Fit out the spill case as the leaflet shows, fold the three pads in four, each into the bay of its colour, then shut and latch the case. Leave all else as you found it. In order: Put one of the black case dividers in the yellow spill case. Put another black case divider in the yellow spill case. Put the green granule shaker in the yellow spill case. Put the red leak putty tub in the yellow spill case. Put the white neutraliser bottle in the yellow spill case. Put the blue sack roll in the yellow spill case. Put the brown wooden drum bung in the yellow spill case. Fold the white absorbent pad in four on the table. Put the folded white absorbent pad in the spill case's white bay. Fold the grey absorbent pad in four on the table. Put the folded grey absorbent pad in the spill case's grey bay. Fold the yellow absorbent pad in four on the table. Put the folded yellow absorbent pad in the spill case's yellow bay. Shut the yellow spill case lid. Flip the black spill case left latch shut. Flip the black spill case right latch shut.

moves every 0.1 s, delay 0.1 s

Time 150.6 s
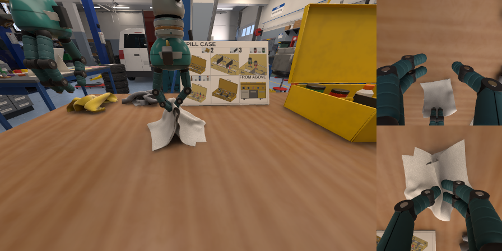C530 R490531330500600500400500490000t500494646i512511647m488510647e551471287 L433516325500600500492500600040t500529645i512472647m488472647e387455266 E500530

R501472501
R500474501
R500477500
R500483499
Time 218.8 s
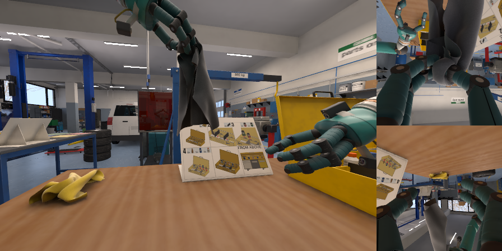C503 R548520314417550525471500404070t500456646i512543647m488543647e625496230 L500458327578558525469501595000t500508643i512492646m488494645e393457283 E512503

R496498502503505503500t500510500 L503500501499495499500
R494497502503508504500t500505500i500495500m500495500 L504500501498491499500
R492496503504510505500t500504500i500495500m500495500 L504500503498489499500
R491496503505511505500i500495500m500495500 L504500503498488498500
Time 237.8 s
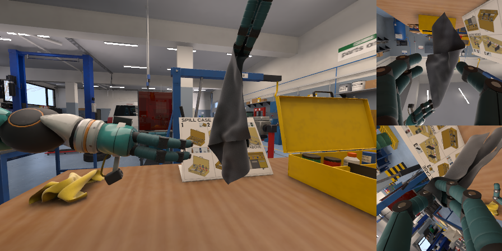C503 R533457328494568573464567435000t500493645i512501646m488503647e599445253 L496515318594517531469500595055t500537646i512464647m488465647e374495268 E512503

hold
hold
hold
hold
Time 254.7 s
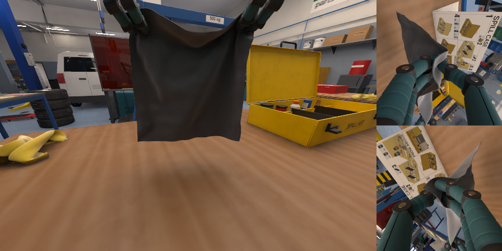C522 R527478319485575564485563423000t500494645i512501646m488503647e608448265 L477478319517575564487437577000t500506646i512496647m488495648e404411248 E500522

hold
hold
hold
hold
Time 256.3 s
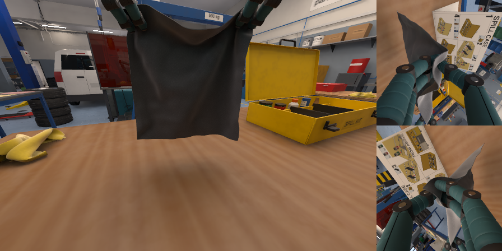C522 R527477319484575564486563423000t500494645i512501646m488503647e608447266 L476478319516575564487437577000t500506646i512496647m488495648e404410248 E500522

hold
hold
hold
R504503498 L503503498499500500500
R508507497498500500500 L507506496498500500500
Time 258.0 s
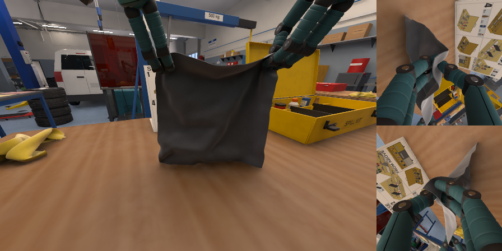C522 R542496318483583553489552415000t500494645i512501646m488503647e620456257 L489497319518583553489448585000t500506646i512496647m488495648e417414261 E500522

R502517517 L501516518
R501517519 L501516518
R501517519e495507507 L501516518
R500517518e495507507 L500516517
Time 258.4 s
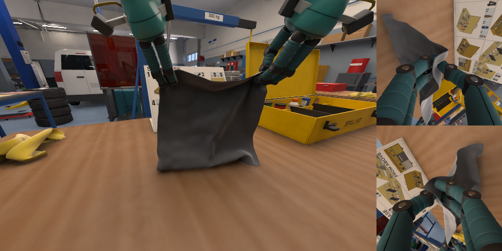C522 R542502325483583553489552415000t500494645i512501646m488503647e618460260 L489503326518583553489448585000t500506646i512496647m488495648e420419267 E500522

R501517518e495509506 L500517517
R502516518 L500516517
R502515518 L500515517
R501517518 L500517516
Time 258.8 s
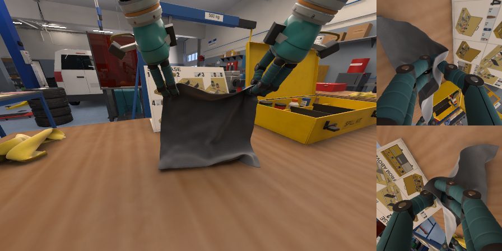C522 R543511334483583553489552415000t500494645i512501646m488503647e616464263 L489511335518583553489448585000t500506646i512496647m488495648e422425271 E500522

R501516519 L501515517
R502515519 L501514518e509511509
R501515518 L501515518
R500515517 L501517517
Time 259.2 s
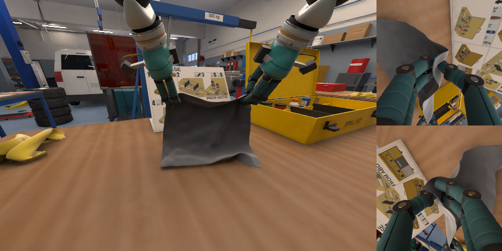C522 R543517341483583553489552415000t500494645i512501646m488503647e613468266 L490518341518583553489448585000t500506646i512496647m488495648e426431276 E500522

R499513516 L501514517
R499512514 L500513514
R500510511 L499510511
R499507508 L500507508
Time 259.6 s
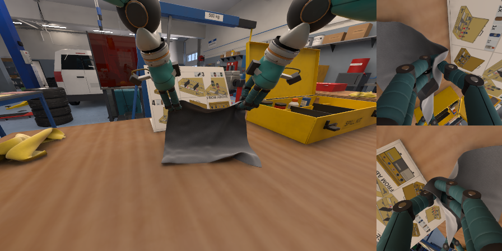C522 R543524349483583553489552415000t500494645i512501646m488503647e610472269 L490525350518583553489448585000t500506646i512496647m488495648e428437279 E500522

R500504504 L500503505
hold
hold
hold
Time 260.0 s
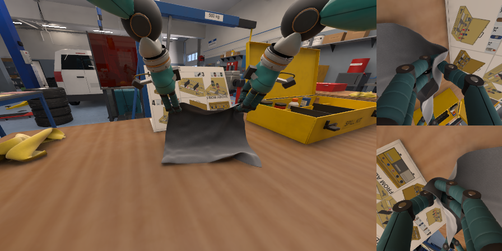C522 R543526352483583553489552415000t500494645i512501646m488503647e608473270 L490527352518583553489448585000t500506646i512496647m488495648e429439281 E500522

hold
hold
R500503496 L500502496
R500505491 L500504491
R501508486 L500505486
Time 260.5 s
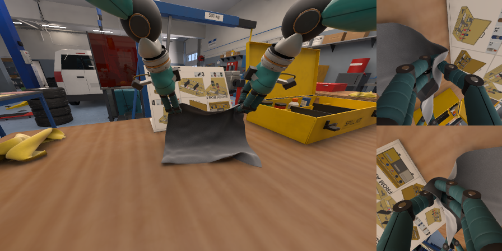C522 R543527350483583553489552415000t500494645i512501646m488503647e609473270 L490527351518583553489448585000t500506646i512496647m488495648e429439280 E500522

R502509483 L499507483
R501509482 L499509483e499496498
R500509483 L499511484500500501500
R501510484499500499500 L499512484500500502500
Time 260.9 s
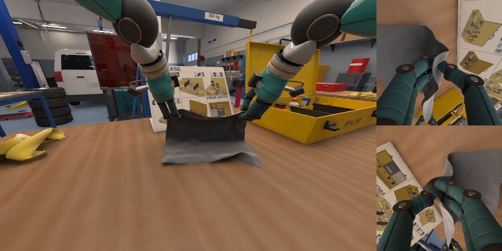C522 R543531343483583553489552415000t500494645i512501646m488503647e612475267 L489531344518583553489448585000t500506646i512496647m488495648e428438280 E500522

R502512484499500497500 L499512483499500502500
R501512485500500497500 L500512483500500502500
R500513486500500498500 L500512484500500503500
R500514485500500498500 L500513485
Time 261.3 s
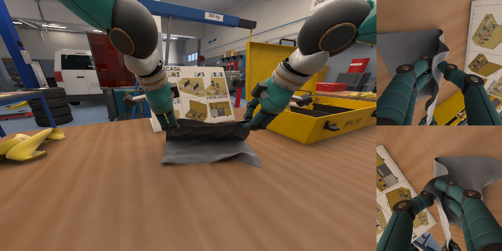C522 R544536336486584553490552415000t500494645i512501646m488503647e615476265 L489536336515583553490448585000t500506646i512496647m488495648e428439280 E500522

R500513485500500497500 L500512486500500502500
R499513486500500497500 L500512486500500503500
R499513487500500498500 L499511487500500503500
R501513488499500498500 L499512487500500503500
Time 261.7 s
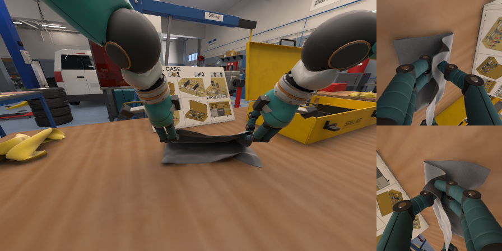C522 R544541330489584553492553415000t500494645i512501646m488503647e615479264 L489541331512584553492447585000t500506646i512496647m488495648e429441281 E500522

R502512488499499497500 L500512488500500503500
R501511489500500497500 L500512489
R500509490 L499511491500500502500
R500508493500500498500 L499509493
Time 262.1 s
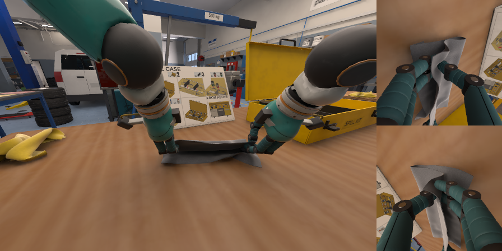C522 R544547325492585553494552415000t500494645i512501646m488503647e616481263 L488547325509584553494447585000t500506646i512496647m488495648e431444282 E500522

R500506496 L500506496
R500503498 L500503498500500501500
R500501499
hold
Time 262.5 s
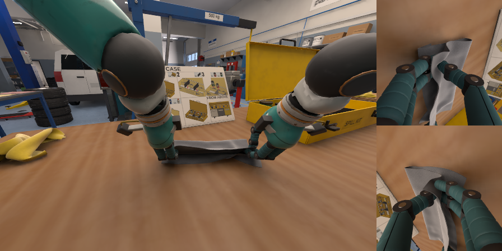C522 R545549323493585553495553415000t500494645i512501646m488503647e616483263 L488549323507584553495447585000t500506646i512496647m488495648e432446283 E500522

hold
R500493501 L499492502500500499500
R500485503500500501500 L499484504
R501476506500500502500 L500477507500500498500
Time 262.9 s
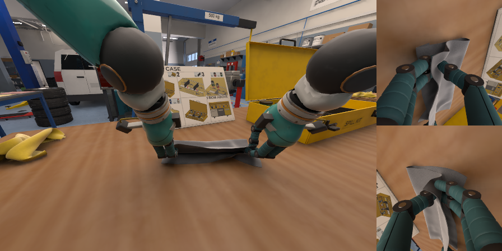C522 R544547323493585553495552415000t500494645i512501646m488503647e616482263 L488546324508584553495447585000t500506646i512496647m488495648e431445283 E500522

R501471508500500502500 L500473508499500498500
R501469509500500502500 L499470509499500498500e495477489
R501470508500500502500 L500470508500500498500
R501470505500500502500 L500469506500500498500
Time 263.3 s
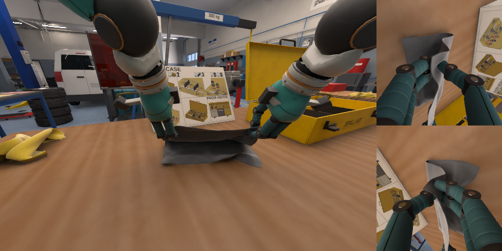C522 R545535327490584553493552415000t500494645i512501646m488503647e617476263 L488535327510584553493448585000t500506646i512496647m488495648e429437279 E500522

R501472501499500502500 L500470502499500498500
R501470498499500502500 L500470498499500498500
R502471495499500502500 L501471494499500498500
R502472493499500502500e506482493 L501472491499501498500
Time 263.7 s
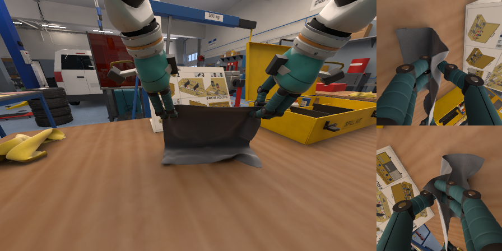C522 R545521327488585552491551415000t500494645i512501646m488503647e618469261 L489521328513584552492449585000t500506646i512496647m488495648e425428274 E500522

R502472492499500502500 L501472490
R501472491499500502500 L501472491499500498500e494483486
R501471491499500502500 L502472492
R502472489499500502500 L502473491499500498500
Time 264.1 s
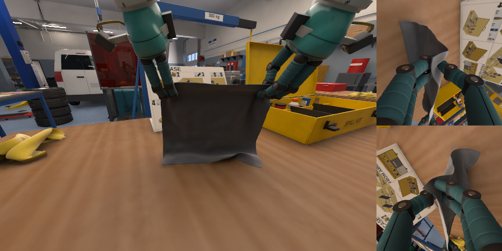C522 R546509323485585551490550414000t500494645i512501646m488503647e620462258 L489508324516585551491450586000t500506646i512496647m488495648e421421268 E500522

R501474487499499502500 L502474490499500498500
R501480488 L500479489499500499500
R501485489499500501500 L500484488
R501489489 L500488489498500500500
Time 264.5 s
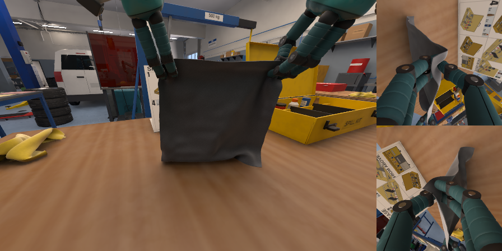C522 R546498318483585550489549413000t500494645i512501646m488503647e622456254 L490498319518585550490451587000t500506646i512496647m488495648e418416263 E500522

R501490488499500500500 L500490489
R501491489 L500490488
R501491488499499500500 L501490487499500500500e497492491
R501491488498499500500 L501491487e497492491
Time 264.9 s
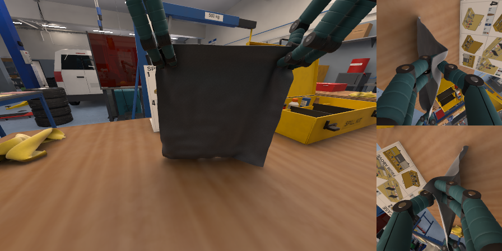C522 R546495313482585549489548413000t500494645i512501646m488503647e624454252 L490494314518586549490452587000t500506646i512496647m488495648e416413259 E500522

R502491488 L501492487499500500500e499493492
R501492489 L501493489
R500493490499500500500 L501494490499500500500
R500494492 L501495492499501500500
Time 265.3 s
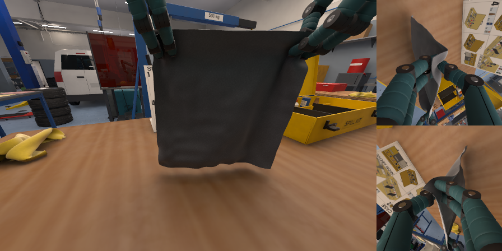C522 R547490307482586547490546412000t500494645i512501646m488503647e625451249 L490490308518586547490454588000t500506646i512496647m488495648e415410256 E500522

R500496495 L501497494
R500498497 L500498497
hold
hold
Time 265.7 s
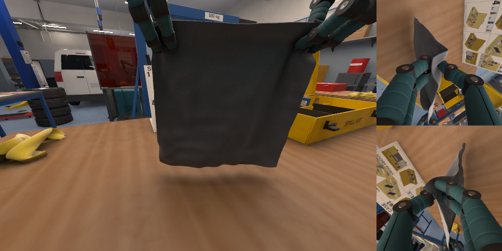C522 R547489305482586547489546412000t500494645i512501646m488503647e625450248 L491489306519586547491454588000t500506646i512496647m488495648e414409255 E500522

hold
hold
hold
hold
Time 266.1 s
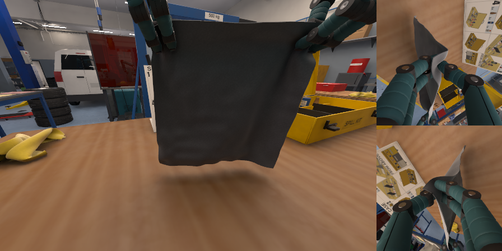C522 R547489305482586547490546412000t500494645i512501646m488503647e625450248 L491488306519587547491454588000t500506646i512496647m488495648e414409255 E500522

hold
hold
hold
hold
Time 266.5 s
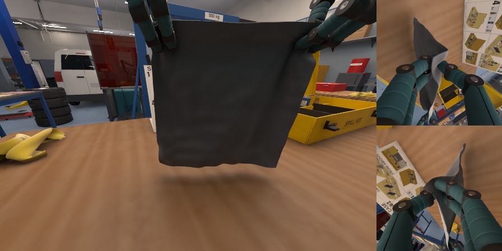C522 R547489305482586547490546412000t500494645i512501646m488503647e625450248 L491489306519587547491454588000t500506646i512496647m488495648e414409255 E500522

hold
hold
hold
hold
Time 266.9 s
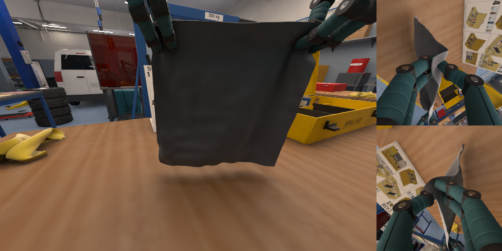C522 R547489305482586547490546412000t500494645i512501646m488503647e625450248 L491489306519587547491454588000t500506646i512496647m488495648e414409255 E500522

hold
hold
hold
hold
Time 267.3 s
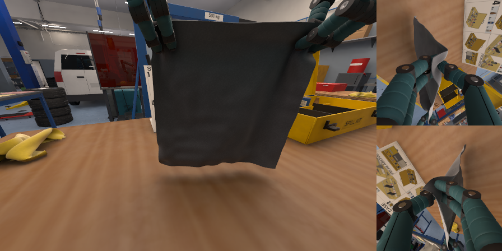C522 R547489305482586547490546412000t500494645i512501646m488503647e625450248 L491489306519587547491454588000t500506646i512496647m488495648e414409255 E500522

hold
hold
hold
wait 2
R501500505499500500500 L500500505499500500500
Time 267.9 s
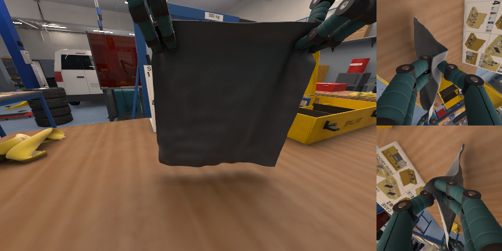C522 R547489305482586547490546412000t500494645i512501646m488503647e625450248 L491489306519587547491454588000t500506646i512496647m488495648e414409255 E500522

R501500510497499499500 L500500510497500500500
R500500514495499499500 L500500515495501501500
R500499518495499499500 L500500519495501501500
R500500519495499499500 L500501520495501500500
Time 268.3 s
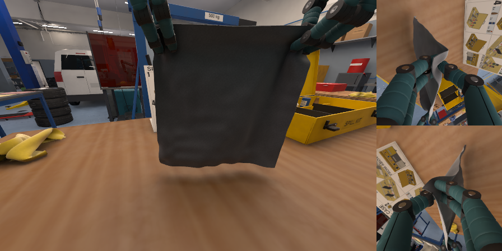C522 R547489309482589543491542410000t500494645i512501646m488503647e623451251 L491489310518589543491458590000t500506646i512496647m488495648e415412257 E500522

R501500519494499499500e490499513 L500500519494501500500
R500500519494499500500 L500500519494501501500e508508511
R500501520495499499500 L501500519495501501500
R501502520495499499500 L501500518495501501500
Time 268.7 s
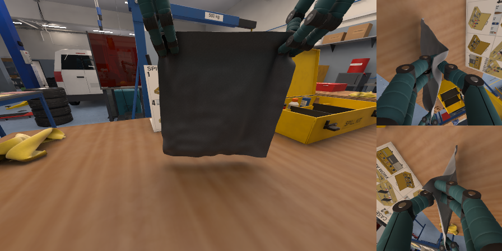C522 R547489317482592534493534406000t500494645i512501646m488503647e619451257 L491489318518592534493466594000t500506646i512496647m488495648e417416263 E500522

R500502521494499499500 L500502518494501501500
R500500521494499499500 L500501520494501500500
R499501518495499499500 L500501518494502501500
R500505507494499499500 L500505508494502501500
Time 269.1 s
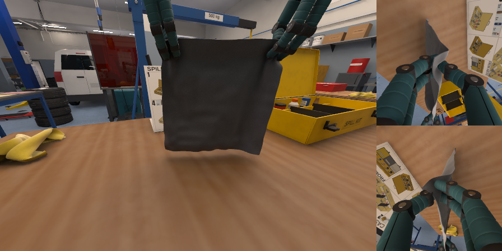C522 R547490326483595526495525403000t500494645i512501646m488503647e612453264 L491489326518595526495475597000t500506646i512496647m488495648e420421268 E500522

R501507496493499499500 L502508497494501501500
R501509489494499499500 L501509489495500502500e504500501
R500510486496500498500 L500509485496501502500e501498499
R500510484496500499500 L500509485496501501500e498500499
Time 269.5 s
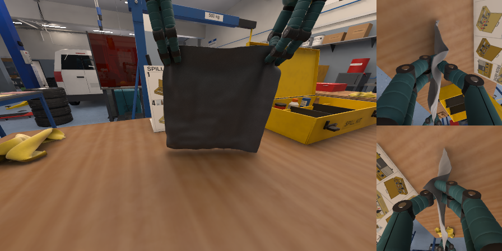C522 R547493326484597516497516401000t500494645i512501646m488502647e610454267 L491493326516597517497484599000t500506646i512496647m488495648e423424271 E500522

R500509484496499499500 L500510485496500501500e498501500
R499509485496499499500 L500511485496500501500e498501500
R499512484495499499500 L499513485495501501500e498502501
R499513484496499499500 L499513486495501500500
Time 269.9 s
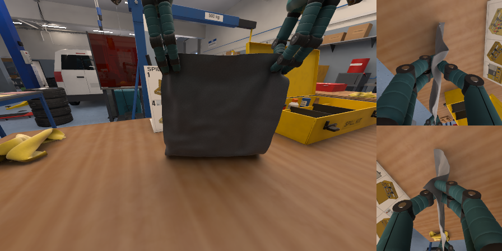C522 R547497319486598510498510401000t500494645i512501646m488502647e611455265 L491497319514598511498490599000t500506646i512496647m488495648e423425271 E500522

R500516484496500500500 L500514485496501500500
R500516485496500500500 L500515485496500500500
R501516485496499500500 L500516485496500500500
R501518486495499500500 L500517485496501500500
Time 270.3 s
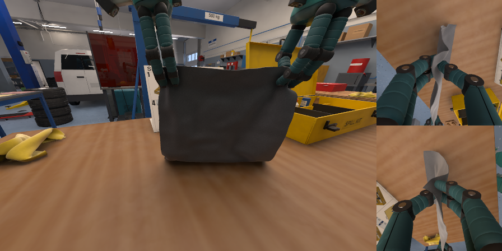C522 R547503311487599504498504400000t500494645i512501646m488502647e614457264 L491503312514599504499496600000t500506646i512496647m488495648e421426272 E500522

R501518486495499500500 L500518485496501500500
R500518486496499500500 L500518486496501500500e501504503
R500517486496500500500 L500517486496501500500
R501517484496500500500 L500516486496500500500
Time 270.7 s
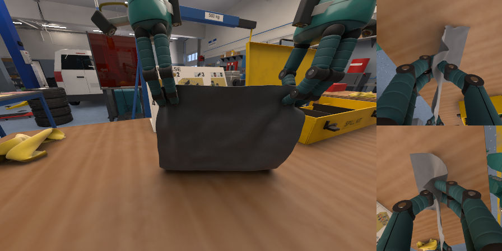C522 R547511305487599498500498400000t500493645i512501646m488502647e616461263 L491511306514599498501502600000t500506646i512496647m488496648e421428273 E500522

R502516484496499500500e506503494 L499516485496500500500
R501517485496499500500 L499518485496501500500
R500518487496500500500 L500518486496501500500
R499518488496500500500 L500518486496500500500
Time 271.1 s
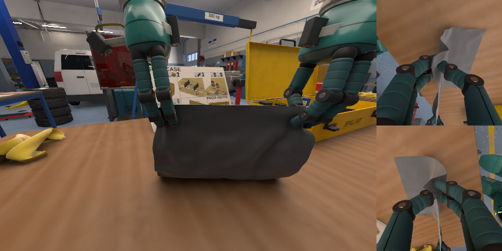C522 R548518299487599492501492400000t500493645i512501646m488502647e618463261 L491518300514599493501507600000t500506646i512496647m488496648e420431274 E500522

R499515488497499500500 L500515488497500500500
R499510490498499500500 L499511490497501500500e502503502
R499507493498500500500 L499508492
hold
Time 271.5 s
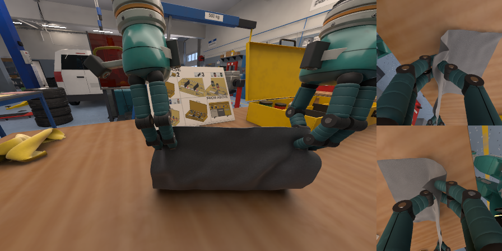C522 R547525293487598487501487401000t500493645i512501646m488502647e618466261 L491525293514598487502513599000t500506646i512496647m488496648e420434276 E500522

R500501499
hold
R500500500
hold
E496506
E486526
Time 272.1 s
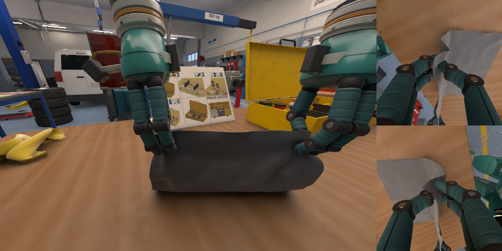C522 R547526292487598486501486401000t500493645i512501646m488502647e618467261 L491526292514598486502514599000t500506646i512496647m488496647e421434276 E500522

E475550
E469563
E473554
hold
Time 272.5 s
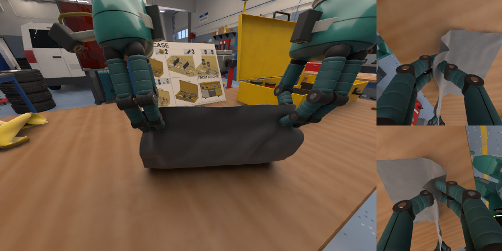C532 R541522296488598485509486401000t500493645i512501646m488502647e615463271 L485522292515598487494514599000t500506646i512496647m488496647e417430270 E495532

hold
hold
hold
hold
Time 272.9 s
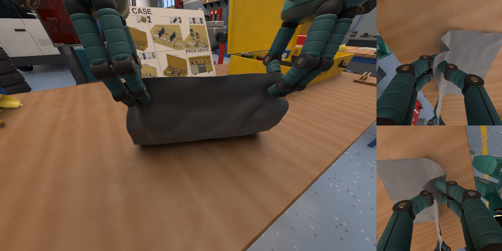C538 R537520299489598484515486402000t500493645i512501646m488502647e612460279 L481520292516598488488514598000t500506646i512496647m488496647e414428266 E492538

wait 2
R500502504 L499502504499500501500
R499504508 L499504508
R497506513499500499500 L499507513499500501500
R496506517499500498500 L498509516498500501500
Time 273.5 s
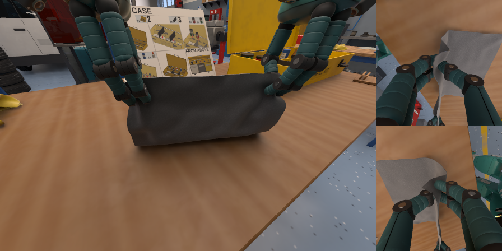C538 R537520301489598484515486402000t500493645i512501646m488502647e612461279 L481520293515598488488514598000t500506646i512496647m488496647e415429267 E492538

R496507518499499498500 L497510517498500501500
R496507517499499498500 L497510518499500501500
R496509516499500499500 L497510517499500501500e509510508
R497511515499500499500 L497511516499500502500
